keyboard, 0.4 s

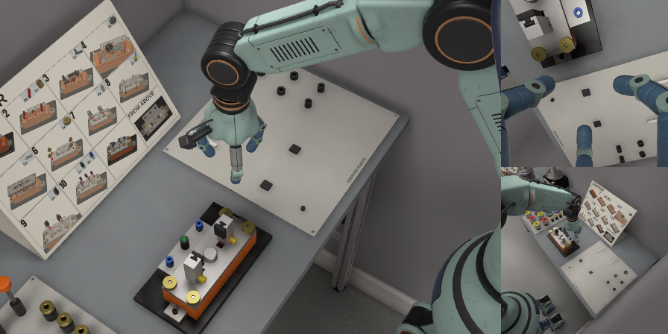R -30 975 720, -1 100 0, -15 0 99, 66, tips 0 -42 147, 36 20 147, -36 21 147. Base. Camera 1153, 0 81 58, 100 0 0

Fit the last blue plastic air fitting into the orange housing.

> d37 r6 w36
